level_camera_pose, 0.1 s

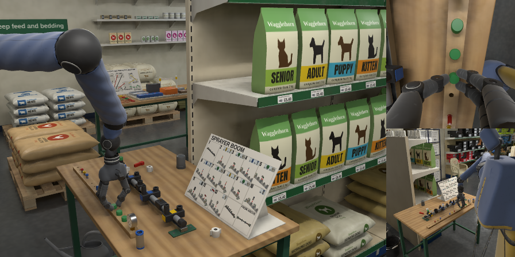R -326 690 1309, 0 100 0, -84 0 -54, 13, tips 0 -13 175, 15 22 178, -15 22 177. Base. Camera 1584, 0 28 96, 100 1 0
R418673577500600500416500446013t500500500i500500500m500500500 B500500500

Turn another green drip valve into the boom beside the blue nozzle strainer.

R418670577499600500416499445000t500508496i500493497m500496499
